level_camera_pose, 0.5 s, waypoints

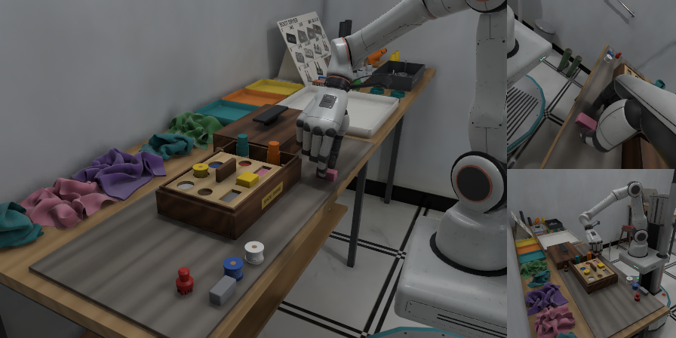R 190 495 1022, 0 100 0, -50 0 -87, 20, tips 21 38 176, 21 96 178, 9 61 106, -14 57 94, -30 56 85. Camera 536, 0 44 90, 100 -1 0
R547624506500600500450500413020t500500500i500500500m500500500r500500500l500500500

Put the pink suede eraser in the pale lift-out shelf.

R547625506500600500450500413014t500504500i500496500m500500499
